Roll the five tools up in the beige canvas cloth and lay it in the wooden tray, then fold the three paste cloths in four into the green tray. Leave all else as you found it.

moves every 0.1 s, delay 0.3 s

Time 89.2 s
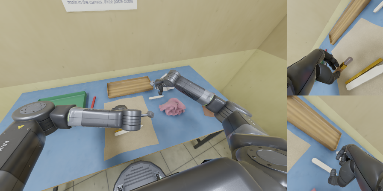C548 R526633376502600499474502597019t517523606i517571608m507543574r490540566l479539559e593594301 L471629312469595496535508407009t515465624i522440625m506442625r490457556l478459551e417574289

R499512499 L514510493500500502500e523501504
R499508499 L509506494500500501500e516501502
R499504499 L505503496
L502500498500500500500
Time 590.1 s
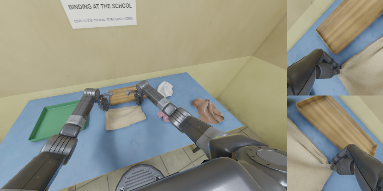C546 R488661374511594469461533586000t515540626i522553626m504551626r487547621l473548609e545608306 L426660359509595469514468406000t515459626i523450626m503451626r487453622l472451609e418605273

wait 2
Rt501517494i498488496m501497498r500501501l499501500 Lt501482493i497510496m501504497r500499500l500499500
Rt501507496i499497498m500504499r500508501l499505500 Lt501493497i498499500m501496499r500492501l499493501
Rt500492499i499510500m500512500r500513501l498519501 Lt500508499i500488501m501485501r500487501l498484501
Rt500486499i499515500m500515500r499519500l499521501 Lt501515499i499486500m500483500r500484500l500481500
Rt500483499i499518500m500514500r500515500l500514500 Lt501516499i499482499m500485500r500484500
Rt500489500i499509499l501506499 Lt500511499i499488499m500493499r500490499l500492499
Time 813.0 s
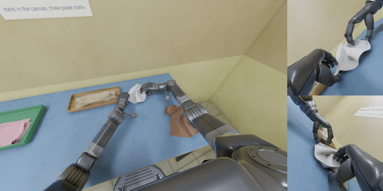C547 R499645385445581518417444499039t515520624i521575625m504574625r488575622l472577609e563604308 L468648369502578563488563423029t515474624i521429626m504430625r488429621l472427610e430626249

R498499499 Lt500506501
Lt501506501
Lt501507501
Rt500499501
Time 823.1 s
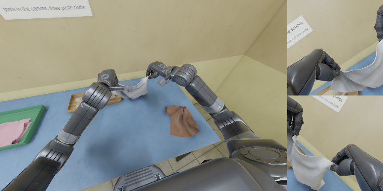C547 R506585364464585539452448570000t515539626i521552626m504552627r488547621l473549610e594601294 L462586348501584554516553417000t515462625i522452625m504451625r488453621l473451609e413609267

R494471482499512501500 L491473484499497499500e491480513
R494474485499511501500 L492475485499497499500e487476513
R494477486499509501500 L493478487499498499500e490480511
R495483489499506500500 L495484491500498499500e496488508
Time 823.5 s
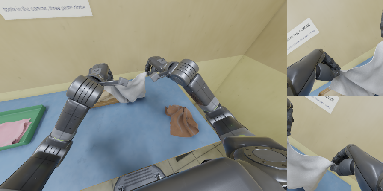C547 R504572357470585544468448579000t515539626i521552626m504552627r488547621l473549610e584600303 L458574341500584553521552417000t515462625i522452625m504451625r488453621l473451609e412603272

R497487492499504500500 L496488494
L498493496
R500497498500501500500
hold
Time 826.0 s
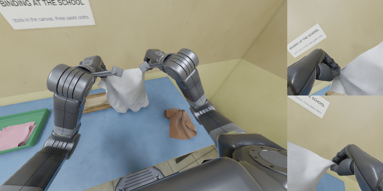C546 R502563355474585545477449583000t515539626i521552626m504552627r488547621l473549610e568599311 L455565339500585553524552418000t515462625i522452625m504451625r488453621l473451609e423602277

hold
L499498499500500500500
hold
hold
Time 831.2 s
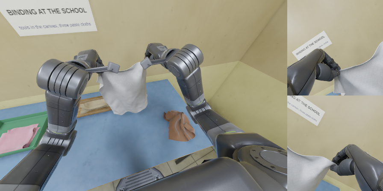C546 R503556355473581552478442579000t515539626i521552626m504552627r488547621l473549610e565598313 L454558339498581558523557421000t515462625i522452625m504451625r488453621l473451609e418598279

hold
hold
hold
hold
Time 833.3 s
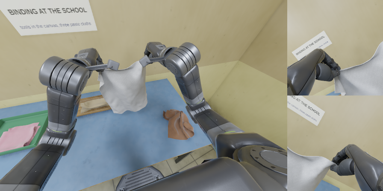C546 R502556358473581552478443579000t515539626i521552626m504552627r488547621l473549610e564598313 L453558342499581558523557421000t515462625i522452625m504451625r488453621l473451609e417598280

R495498511 L496499511 B486500500
R495498512 L496499512 B486500500
R495499513 L496499513 B485500500
R495499515 L495499515 B484500499
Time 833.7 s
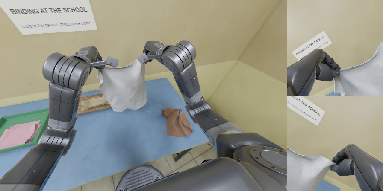C546 R501556363473581552477443579000t515539626i521552626m504552627r488547621l473549610e564598313 L451558347498581558523557421000t515462625i522452625m504451625r488453621l473451609e417597280

R495499515 L495499515 B483500499
R495498515 L495498515 B483500500
R495498515 L495498515 B483500500
R495499516 L494498516 B483500500
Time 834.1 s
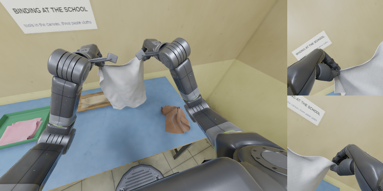C546 R499556370473581552478443579000t515539626i521552626m504552627r488547621l473549610e562597314 L450559354498581558523557421000t515462625i522452625m504451625r488453621l473451609e417596280

R495499517 L494499517 B482500500
R494499516 L494499516 B482500500
R494498516 L494499516 B482500500
R494498515 L494498515 B482500500
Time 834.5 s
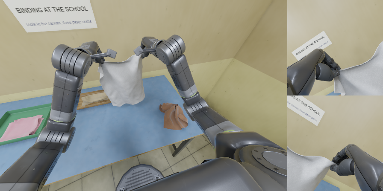C546 R497556376473581552478443579000t515539626i521552626m504552627r488547621l473549610e561596316 L448558360499581558523557421000t515462625i522452625m504451625r488453621l473451609e417595282

R495499516 L494499516 B482500500
R495499515 L495499515 B483500499
R495499515 L495499515 B483500500
R495499515 L495499515e498493503 B484499500
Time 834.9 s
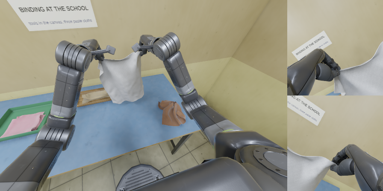C546 R495556384473581552477443579000t515539626i521552626m504552627r488547621l473549610e558594316 L445558368498581558523557421000t515462625i522452625m504451625r488453621l473451609e417593282

R495499514 L495498513 B485499500
R496498513 L496499512 B486500499
R496499513 L496500513 B486500500
R496498510 L496498511 B487500500
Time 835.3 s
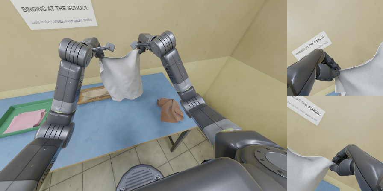C546 R493556390473581552477443579000t515539626i521552626m504552627r488547621l473549610e556592318 L444558374499581558523557421000t515462625i522452625m504451625r488453621l473451609e417590284

R496499510 L496498510 B488500500
R497498509 L497498509 B489500500
R497498508 L496499508 B490500500
R497498507 L497499507 B491500500
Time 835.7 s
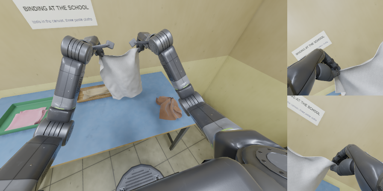C546 R491556395473581552478443579000t515539626i521552626m504552627r488547621l473549610e555590318 L442558379498581558523557421000t515462625i522452625m504451625r488453621l473451609e418588285

R498499505 L498499505 B493500500
R498499504 L498499504 B495500500
R498499503 L498499503 B496500500
hold
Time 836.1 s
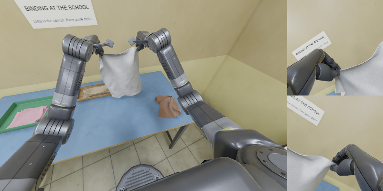C546 R491556398473581552478443579000t515539626i521552626m504552627r488547621l473549610e553589319 L441558382498581558523557421000t515462625i522452625m504451625r488453621l473451609e418587286

R499499500 B498500500
L500498499
hold
hold
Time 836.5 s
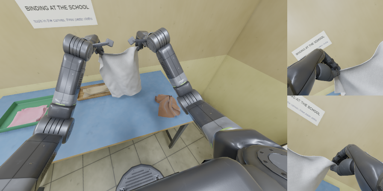C546 R490556400473581552478442579000t515539626i521552626m504552627r488547621l473549610e553589319 L441558384499581558523557421000t515462625i522452625m504451625r488453621l473451609e418587286

hold
hold
hold
hold
hold
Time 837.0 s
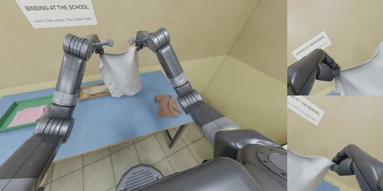C546 R490556400473581552478442579000t515539626i521552626m504552627r488547621l473549610e553589319 L441558384498581558523557421000t515462625i522452625m504451625r488453621l473451609e418587286

hold
R498499499500501499500 L498499498
R497499499499502499500 L496499498499500500500e492495499
R494499498498503498500 L493500498e488493499
R493499498497504498500 L491500498498500500500e486492498
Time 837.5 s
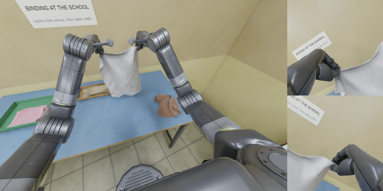C546 R490556400474581552478443579000t515539626i521552626m504552627r488547621l473549610e553588319 L441558384498581558523557421000t515462625i522452625m504451625r488453621l473451609e418587286

R492501498497505497500 L490501498498499500500e488493498
R492501499497505497500 L490499498498499500500e488492498
R493501499497505497500 L491500498498500500500e488492498
R493501498497505497500 L491500498498500500500e489493498
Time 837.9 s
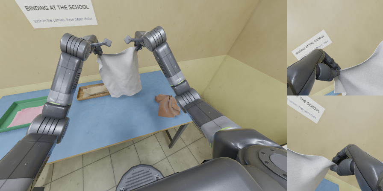C546 R488557400479584550480446582000t515539626i521552626m504552627r488547621l473549610e549586320 L438559383498583556523555420000t515462625i522452625m504451625r488453621l473451609e413584285

R493500498498505497500 L491499498498500500500e492494499
R493501498498504497500e494490504 L492499497498499500500
R493500499497504497500e497486505 L491500497498499500500
R494501499497505497500e496485505 L491501497498500500500
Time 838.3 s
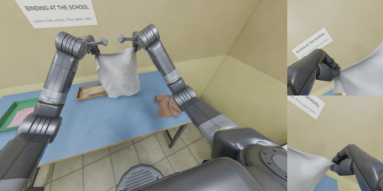C546 R486558400486587548484450585000t515539626i521552626m504552627r488547621l473549610e545584321 L434559383498584554523553419000t515462625i522452625m504451625r488453621l473451609e409581284

R493501499497505497500 L490501498498500500500
R493501499497504497500 L491501498498500500500
R494500499497504498500 L492501498498499500500
R495500499498503498500 L494500498
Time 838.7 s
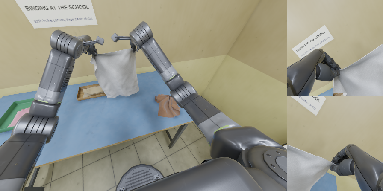C546 R483559400491589546487454588000t515539626i521552626m504552627r488547621l473549610e544580322 L431560382498585552524551417000t515462625i522452625m504451625r488453621l473451609e408581284

R496500499499503499500 L495500499499500500500
R498500499499502499500 L497499499499500500500
hold
hold
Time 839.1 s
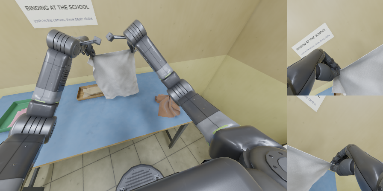C546 R481560400496590543490457590000t515539626i521552626m504552627r488547621l473549610e540577323 L428561382497587550525549416000t515462625i522452625m504451625r488453621l473451609e407580283

hold
hold
hold
R502498499
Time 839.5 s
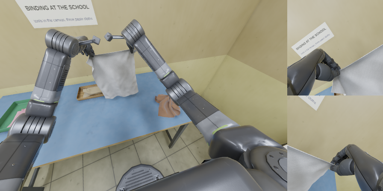C546 R481560400497591542491458590000t515539626i521552626m504552627r488547621l473549610e539576323 L427561382497587549525548416000t515462625i522452625m504451625r488453621l473451609e406580283

L502498498
R502499499
hold
hold
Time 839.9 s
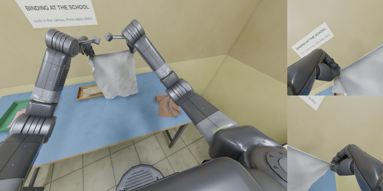C546 R481560400497591542491458590000t515539626i521552626m504552627r488547621l473549610e539576323 L427561382497587549525548416000t515462625i522452625m504451625r488453621l473451609e406580283

hold
hold
hold
hold
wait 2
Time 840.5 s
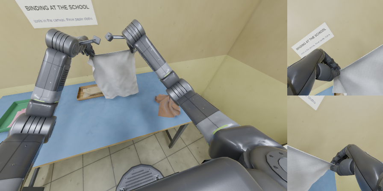C546 R481560400497591542491458590000t515539626i521552626m504552627r488547621l473549610e539576323 L428561382497587549525548416000t515462625i522452625m504451625r488453621l473451609e407580283

hold
R500503501500499500500 L500504502
R499508504 L500509505499500500500
R498515506500498500500 L501516507497500500500
R497518505500498500500 L501518506497500499500
R499520499499498500500 L502520501497500499500
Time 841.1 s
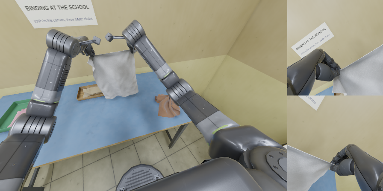C546 R481562401497591542490458590000t515539626i521552626m504552627r488547621l473549610e539577323 L428563383497587549525548416000t515462625i522452625m504451625r488453621l473451609e407581283

R501520493 L503520494498500499500
R504519487498499500500 L504520488498500499500
R505519485498500500500e513511497 L505520484498500499500
R506516482498500500500e515510497 L505516482498500500500
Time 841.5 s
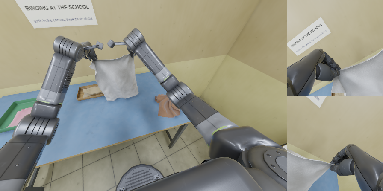C546 R480570401496591541488459590000t515539626i521552626m504552627r488547621l473549610e540582321 L428570384498589545525544414000t515462625i522452625m504451625r488453621l473451609e408584282

R506515480498500500500 L506514480498500500500
R506514479498500500500 L506513479498500500500
R505514478498500500500 L506512478
R505513478498500499500 L505511477498500499500
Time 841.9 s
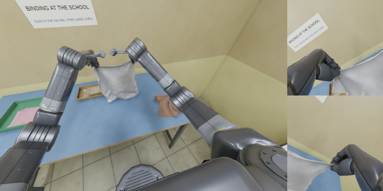C546 R482577395496592539488461591000t515539626i521552626m504552627r488547621l473549610e545587320 L430578377499590543525542413000t515462625i522452625m504451625r488453621l473451609e406590278

R506512478 L506512477
R506513478 L506512478
R507514479498500500500 L506513479498500500500e494511488
R507514480 L506513480e494509489
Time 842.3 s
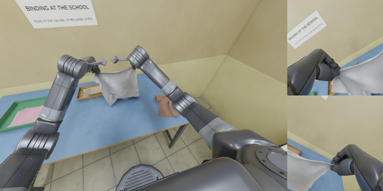C546 R484583386497593537487463592000t515539626i521552626m504552627r488547621l473549610e549593317 L432583369500591541526540412000t515462625i522452625m504451625r488453621l473451609e405596274

R507515480498500500500 L507515480498500500500
R506516480498500499500 L506515480498500499500
R506515480497500499500 L505515480
R507514481 L505515480498500499500
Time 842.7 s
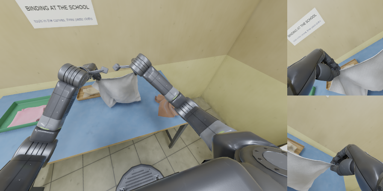C546 R487589379497594535487465593000t515539626i521552626m504552627r488547621l473549610e552599314 L434589361500592540526538411000t515462625i522452625m504451625r488453621l473451609e403600269

R507514480498500500500 L505515480498500500500
R506515480498500500500e511510492 L506516480498500500500
R505514480498500500500 L506515480498500500500
R506515480 L507515481498500499500
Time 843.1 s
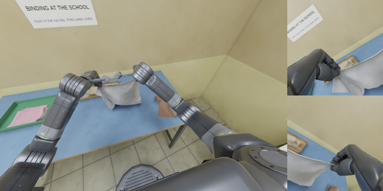C546 R489595371497595532487468594000t515539626i521552626m504552627r488547621l473549610e556604310 L436595353501593537526536410000t515461625i522452625m504451625r488453621l473451609e402605263

R505514479498500500500 L506515481498500499500
R505515479 L506516481498500500500
R505515480498500499500 L505515481498500500500
R506516481498500499500 L506515482498500500500
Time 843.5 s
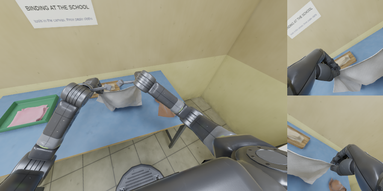C546 R491601363497595530487470594000t515539626i521552626m504552627r488547621l473549610e560608306 L439601346502594535526533409000t515461625i522452625m504451625r488453621l473451609e401609258

R506516482498500500500 L506516481498500499500
R505515481498500500500 L506515481498500499500m500505498
R505514481498500500500 L505516480
R505515481498500499500 L505516480498500500500e496506484
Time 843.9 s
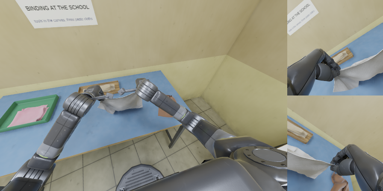C546 R493608356498596528487472595000t515539626i521553626m504552627r488547621l473549610e563612302 L441608339502594533527531409000t515461625i522452625m504451625r488453621l473451609e401613252

R506516481498500499500 L506516479498500500500e496505483
R505516481498500499500 L506515479498500500500
R505514481498500500500 L506515480498500499500
R505514482498500500500 L506514482
